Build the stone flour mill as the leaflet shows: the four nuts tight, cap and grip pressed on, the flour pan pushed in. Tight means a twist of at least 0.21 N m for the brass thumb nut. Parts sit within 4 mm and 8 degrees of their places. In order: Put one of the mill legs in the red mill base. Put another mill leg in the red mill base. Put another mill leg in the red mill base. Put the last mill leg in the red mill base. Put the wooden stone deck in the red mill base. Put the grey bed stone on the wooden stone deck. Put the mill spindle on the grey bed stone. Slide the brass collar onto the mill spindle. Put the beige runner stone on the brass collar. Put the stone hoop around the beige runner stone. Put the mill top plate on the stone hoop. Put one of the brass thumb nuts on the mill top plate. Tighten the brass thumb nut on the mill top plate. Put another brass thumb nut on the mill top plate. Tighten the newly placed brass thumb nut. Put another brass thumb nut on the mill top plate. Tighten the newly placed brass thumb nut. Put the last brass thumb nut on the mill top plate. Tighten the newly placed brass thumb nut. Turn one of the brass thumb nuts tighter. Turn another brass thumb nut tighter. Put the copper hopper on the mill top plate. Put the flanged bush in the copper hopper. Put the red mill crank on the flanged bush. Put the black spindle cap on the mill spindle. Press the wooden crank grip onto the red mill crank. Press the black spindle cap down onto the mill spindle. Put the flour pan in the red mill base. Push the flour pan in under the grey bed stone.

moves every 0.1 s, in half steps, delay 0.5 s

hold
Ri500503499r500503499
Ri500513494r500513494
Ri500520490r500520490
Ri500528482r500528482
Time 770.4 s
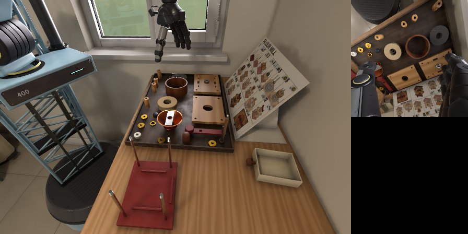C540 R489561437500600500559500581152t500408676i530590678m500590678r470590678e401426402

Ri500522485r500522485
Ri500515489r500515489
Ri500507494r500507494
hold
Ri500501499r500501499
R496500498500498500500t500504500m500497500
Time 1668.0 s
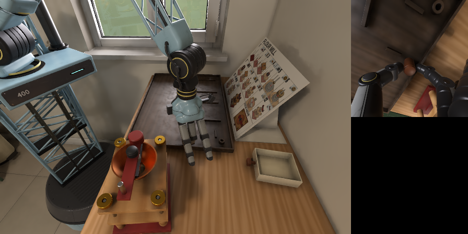C540 R502611356500600497532497405025t500475675i530624657m500523678r470622659e437454396

Ri500493506m500489497r500491507
Rt500508498i500492506r500492506
Ri500492506r500496503
Ri500492506m500489496r500499501
Ri500492505
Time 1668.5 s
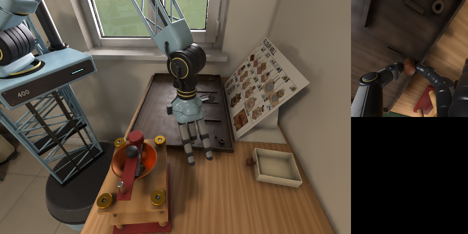C540 R502611356500600497532497405022t500476675i530621660m500521677r470620661e437454396

hold
hold
Ri500495502r500499500
Ri500494503
Ri500494503r500498501
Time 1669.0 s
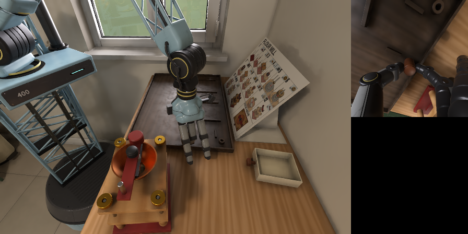C540 R502611356500600497532497405021t500477675i530611668m500521677r470609670e437454396

Ri500494503r500495503
Ri500495502r500493504
hold
R499498498
R500494500i500499501r500497501
R500488500
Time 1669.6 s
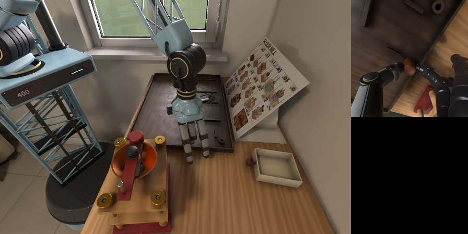C540 R502611356500600497532497405021t500477675i530600674m500521677r470607670e437454396

R500484500
R499478498i500499500r500497501
R499474498
R500470500r500497501
R501468502
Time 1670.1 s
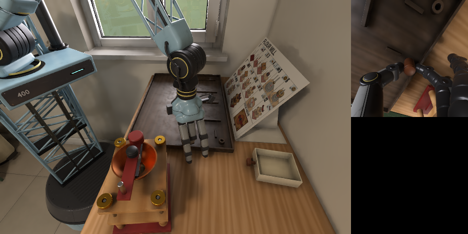C540 R502611356500600497532498405021t500477675i530595676m500521677r470600674e437454396

R501474502
hold
hold
hold
hold
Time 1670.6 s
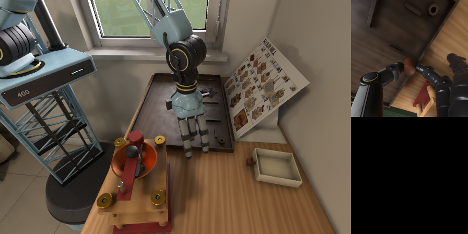C540 R502605356500600497532497405021t500477675i530594676m500521677r470596676e434450397

R499492498
R499482498
R500464500
R500448500
R500432497e469470512
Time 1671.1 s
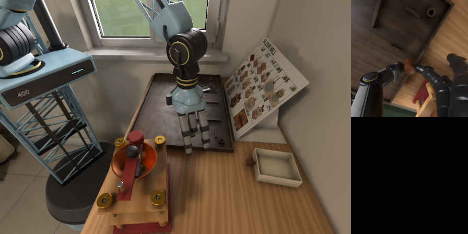C540 R503602356500600497532497405021t500477675i530594676m500521677r470595676e433449398

R498426494e466470512
R499424493e464470509
R497426487e464472503
R494426477e466472497
R490428469e467474491
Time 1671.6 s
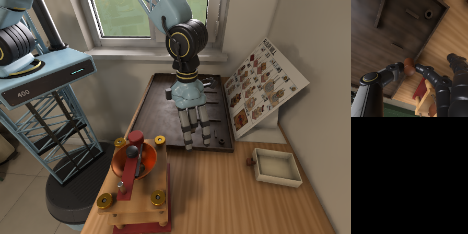C540 R503595356501600497532497405021t500477675i530594676m500521677r470595676e429445398

R484434459e469478487
R482440453e470480486
R480444450e473482483
R476448448e475484482
R473454442
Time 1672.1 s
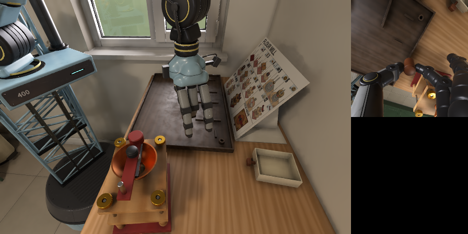C540 R502576353501600497532497405021t500477675i530594676m500521677r470595676e420438400

R476458439
R475458438
R475458438
R471462439
R469468437
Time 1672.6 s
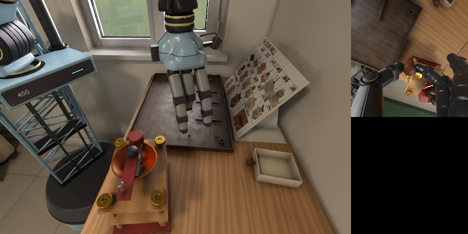C540 R497561341501600498532497405021t500477675i530594676m500521677r470595676e412432396

R467472434
R464474431
R463480432
R463488432
R463494432
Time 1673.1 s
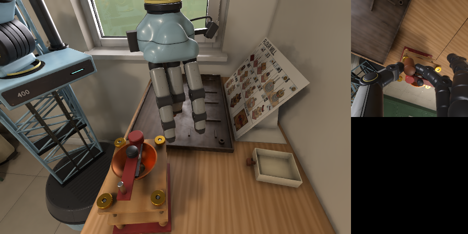C540 R490550326501600498532497405021t500477675i530594676m500521677r470595676e407430390

R462500431
R462504431
R464508434
R469516440e510512474
R475522451e512514477
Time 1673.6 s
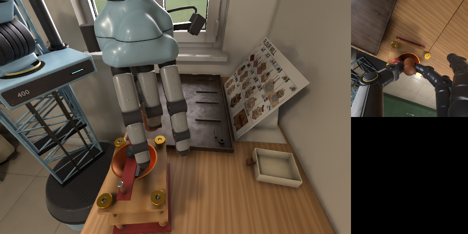C540 R481544308500600498532498405021t500477675i530594676m500521677r470595676e404429384

R483524467e512512483
R491516479
R495506491
R499502498
hold
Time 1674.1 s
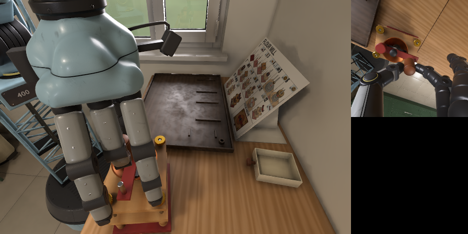C540 R472546291500600498532498405021t500477675i530594676m500521677r470595676e405431376

hold
hold
R500500497
R501502494
R501506494
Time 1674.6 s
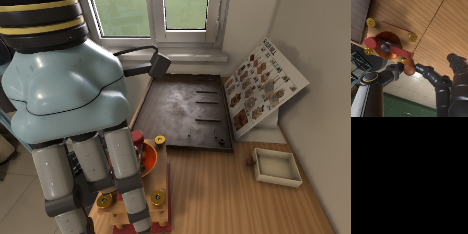C540 R470549286500600498532498405021t500477675i530594676m500521677r470595676e406433373

R502508496
R502508499
R500506500
R499506498
R499506498
R500506500
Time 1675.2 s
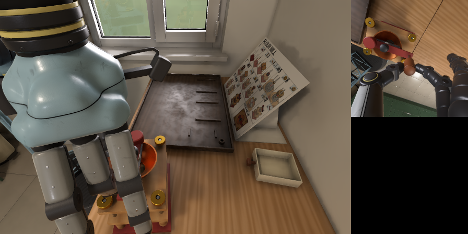C540 R470550285500600497532498405021t500477675i530594676m500521677r470595676e407433372

R498504501
hold
R500500500
hold
hold
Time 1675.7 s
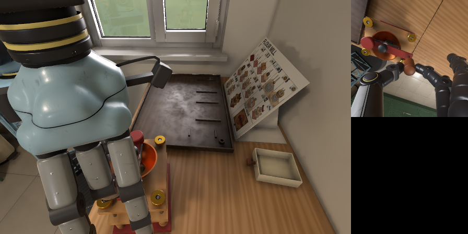C540 R470552285500600497532498405021t500477675i530594676m500521677r470595676e408434372

hold
R500502500
R500504500
R500506500
R500506500
R500506500
R500504500
R500504500
